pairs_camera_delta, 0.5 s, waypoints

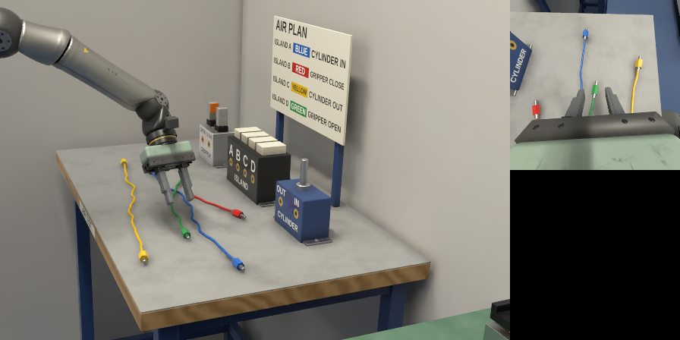R -166 60 1538, 31 92 -24, -84 14 -53, 38. Camera 626, 3 -95 -31

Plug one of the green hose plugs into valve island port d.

position x=+10 y=+69 z=+7 rotation rx=-0.1 ry=+1.7 rz=+0.6 grip=-4
